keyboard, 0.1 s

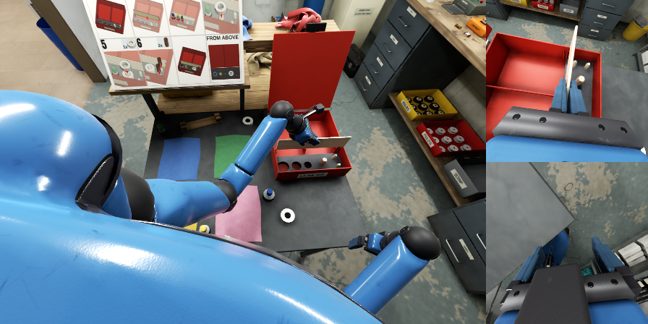R 417 729 71, 0 100 0, 90 0 -44, 94. L 277 627 456, 70 72 5, 7 0 -100, 8. Base. Head 26 60. Camera 765, 0 87 50, 100 0 0

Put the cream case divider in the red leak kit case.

L> w3 x8
